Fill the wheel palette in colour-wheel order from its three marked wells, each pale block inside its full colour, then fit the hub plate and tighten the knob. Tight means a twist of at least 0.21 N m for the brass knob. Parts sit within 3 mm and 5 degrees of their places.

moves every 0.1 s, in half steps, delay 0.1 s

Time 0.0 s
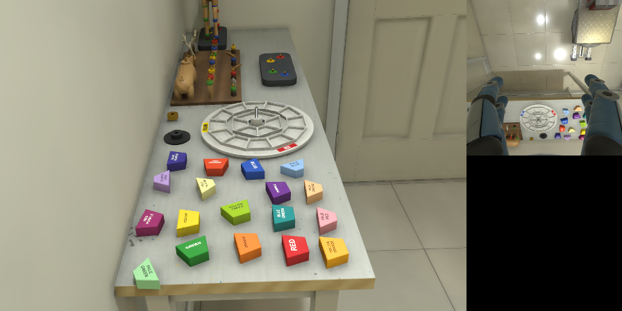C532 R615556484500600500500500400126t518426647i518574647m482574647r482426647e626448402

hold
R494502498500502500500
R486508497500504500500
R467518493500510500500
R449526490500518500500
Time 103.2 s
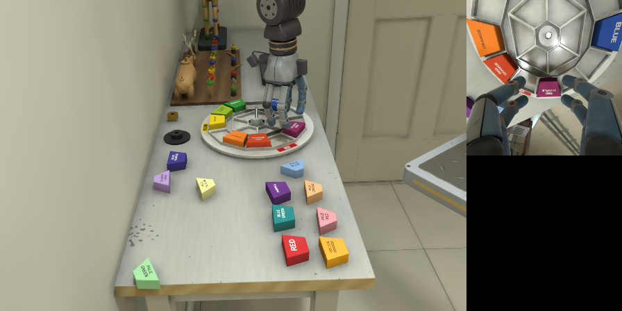C532 R525622483505600497553500585057t518463647i518536646m482537646r482463646e553476452

R487498421502532502500
R487500413500538502500
R484502407500538502500
R484502407502538502500
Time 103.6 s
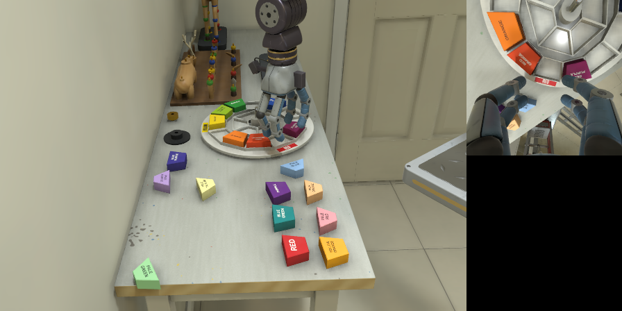C532 R522622465503600497573500569057t518464647i518536646m482536646r482464646e549472444

R482502405502538502500
R484504405502540502500
R484500405502540502500
R484496405502538502500
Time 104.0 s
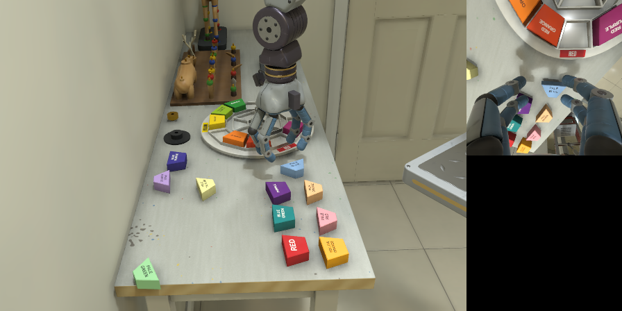C532 R518622446501600499589500545057t518464647i518536646m482536646r482464646e543469432

R485496415502534502500
R490502427502528502500
R494512448500520500500
R495522468500514500500
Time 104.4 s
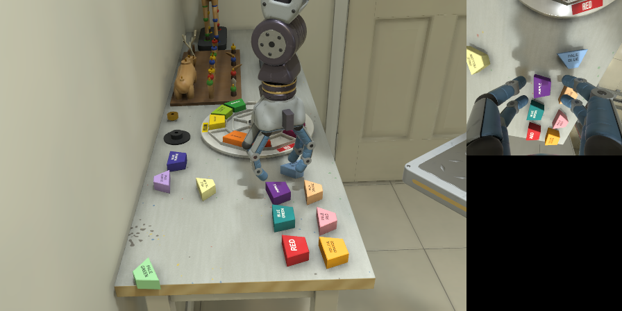C532 R516622430500600500596500527057t518464647i518536646m482536646r482464646e539468421

R497526486
R500522494
R500514500
R500508500
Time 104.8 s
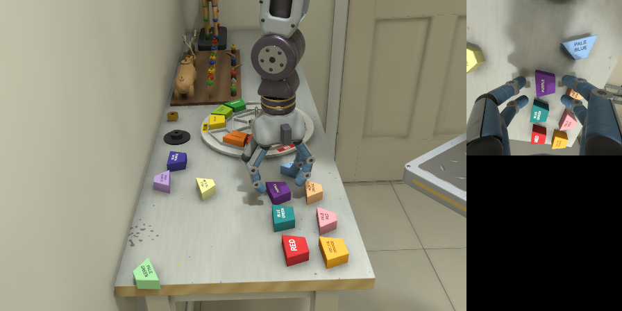C532 R516627428500600500597500524057t518464647i518536646m482536646r482464646e535472421

hold
hold
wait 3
R498504500
R496508498
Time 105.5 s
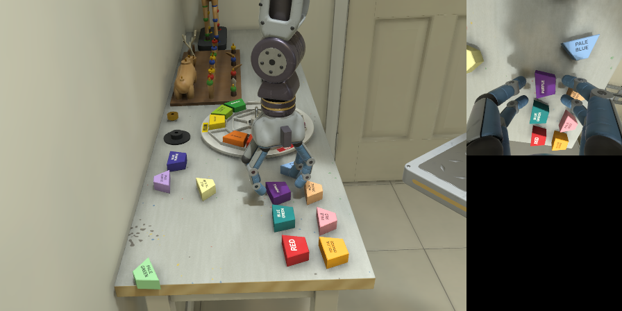C532 R516627428500600500597500524057t518464647i518536646m482536646r482464646e535473421

R496512498
R496514498
R496518498
R498518498
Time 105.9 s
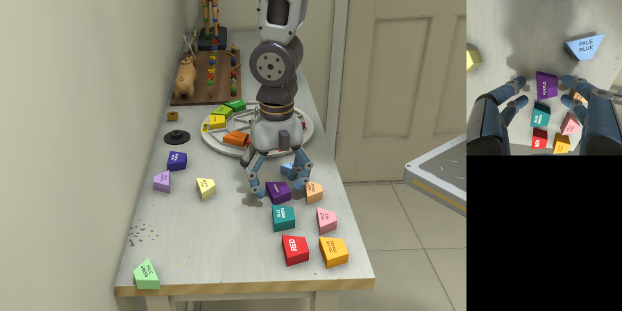C532 R515630428500600500597500524057t518464647i518536646m482536646r482464646e533475421

R498514500
R500508500
R500504500
R500502500
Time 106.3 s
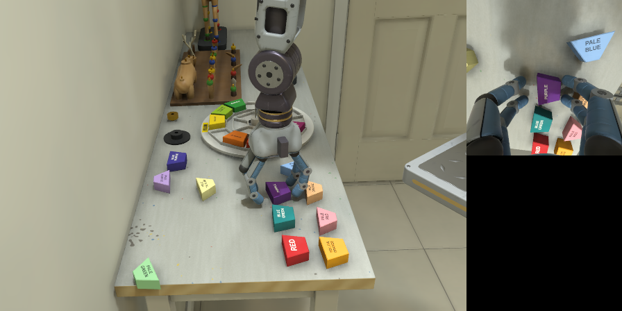C532 R515632428500600500597500524057t518464647i518536646m482536646r482464646e532477421

hold
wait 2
Rt500504500i500497500m500497500r500503500
Rt500507500i500493500m500493500r500507500
Rt500510500i500490500m500490500r500510500
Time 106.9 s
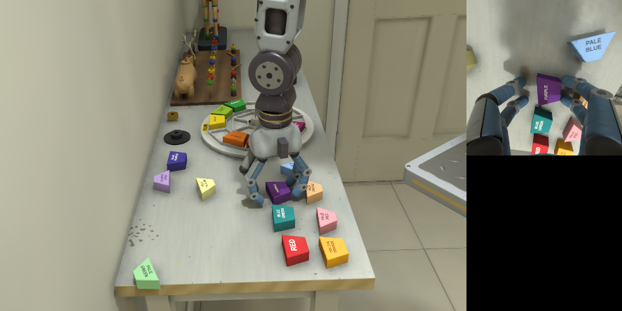C532 R515633428500600500597500524051t518467647i518534646m482534646r482466647e532477421

Rt500506500i500495500m500495500r500505500
Rt500505500i500495500m500495500r500505500
Ri500498500m500498500r500502500
Rt500506498i500492498m500492498r500508498
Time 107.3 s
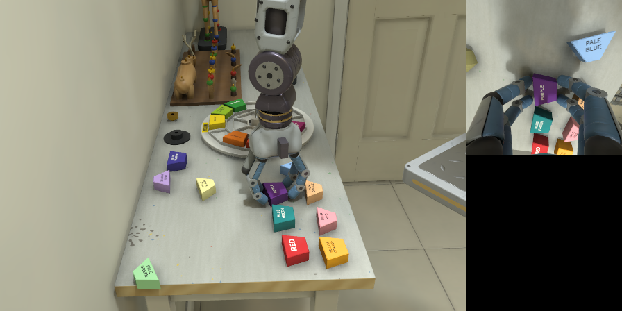C532 R515633428500600500597500524037t518475647i518527647m482527647r482473647e532477421

Rt500509497i500488497m500488497r500512497
Rt500510497i500486497m500487497r500513497
Ri500487497m500488497
Rr500511497
Rt500508498i500489497m500489497r500510497
Rt500507498i500490497m500490497r500509497
R500496500t500506498i500491498m500492498r500508498
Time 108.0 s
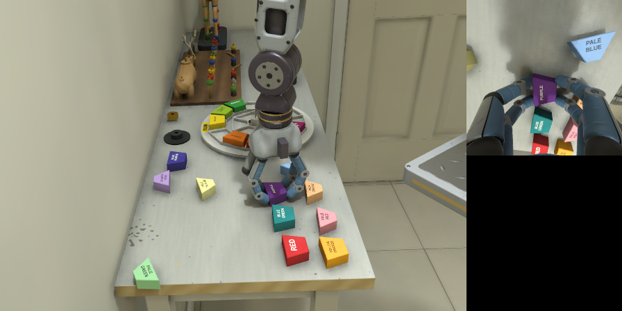C532 R515633428500600500597500524033t518476646i518525646m482525646r482476646e532477421

R500486500i500492498r500507498
R500472500
R500456502i500491498r500508498
R500452506498496500500t500507498i500490497m500490497r500510497
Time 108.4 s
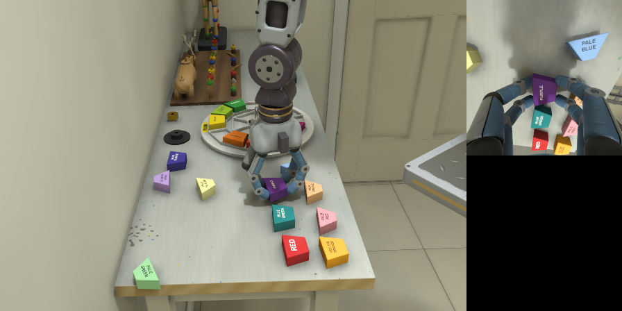C532 R514627428500600500597500524033t518476646i518525646m482525646r482475646e535473420

R503462510498488500500t500508498i500489497
R505478516500480500500
R506490524500470500500
R506496530500464500500
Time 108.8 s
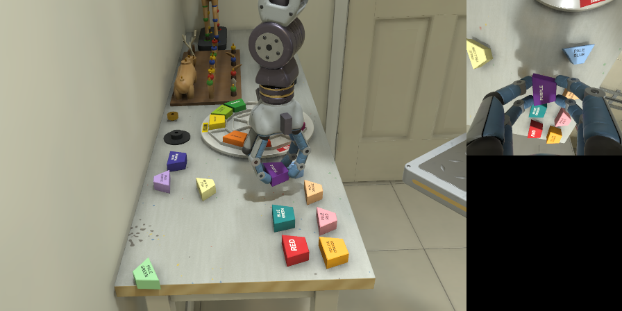C532 R515622431500600500593500537033t518476646i518525646m482525646r482476646e539468421

R507498534500462500500t500507498i500490498m500491498
R509498531500462500500
R509500533500462500500i500491497r500509498
R509500533502460500500m500491498r500508498
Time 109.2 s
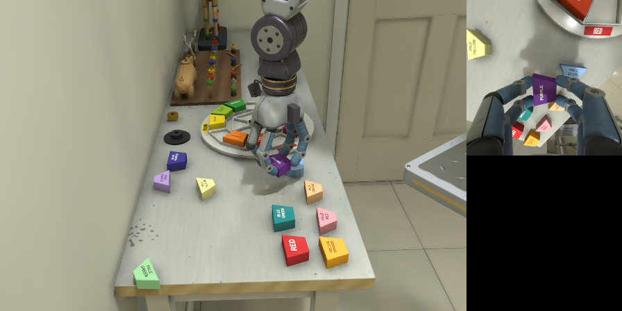C532 R517622438500600499579501561033t518476646i518526646m482525646r482476646e541468426

R509500533502460500500t500506498
R509500533500460500500i500491498
R509500533500462500500
R509500531500462500500t500508498i500489497m500489497r500510497
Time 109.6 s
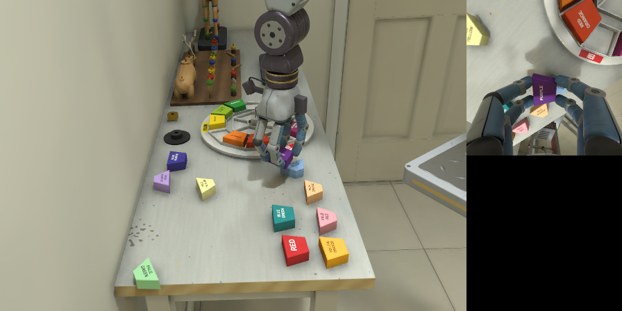C532 R519622445500600500559500581034t518476646i518526646m482525646r482476646e543469431

R509498531500460500500i500488497r500511497
R509500531500460500500
R508500529502460500500
R508500529502460500500
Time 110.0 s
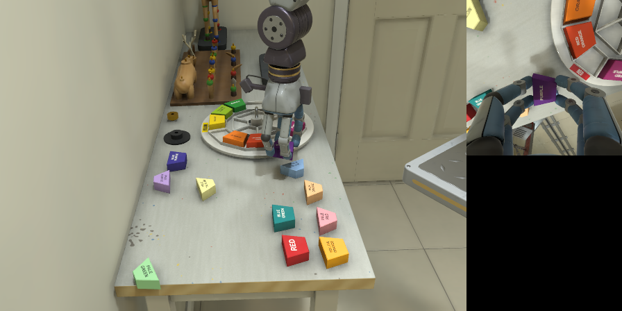C532 R521622451500600500533500594033t518476646i518525646m482525646r482476646e546469435

R509500531500462500500t500507498i500490497m500490497r500509497
R511500533500462498500
R511500533500462498500m500491498r500509498
R509500533500460500500
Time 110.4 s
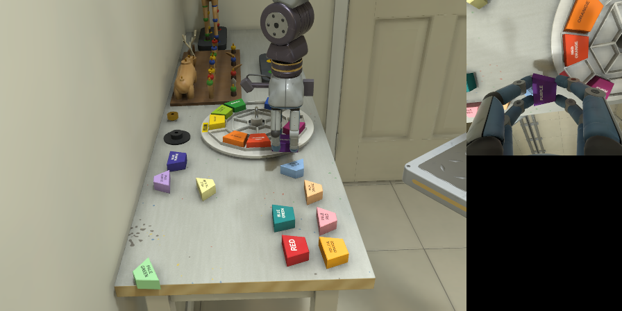C532 R523622458501600500506500600033t518476646i518525646m482525646r482476646e548470439

R507500534500460500500
R507500534500460500500
R509500533500462500500
R509500533500462500500
